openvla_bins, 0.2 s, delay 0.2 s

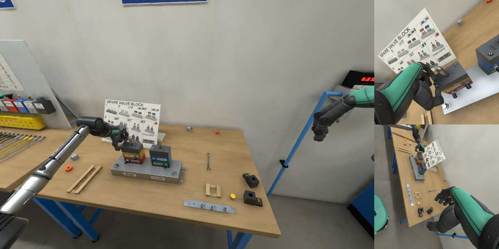R 300 36 244, -1 86 51, -60 -41 69, 62, tips 15 8 124, 21 85 125, 4 85 125, -13 85 122, -28 88 109. L -323 110 664, 0 86 51, -11 51 -85, 12, tips 17 -28 106, 17 -66 108, 6 -43 74, -10 -41 66, -21 -39 60. Base. Camera 601, 1 -85 -52

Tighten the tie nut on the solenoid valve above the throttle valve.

128 128 128 128 128 128 165 128 128 128 128 128 128 128 128 128 128 128 128 128 128 128 128 128 128 128 124 125 16 128 124 128 128 132 128 128 128 128 128 128 128 128 128 128 128 128 128
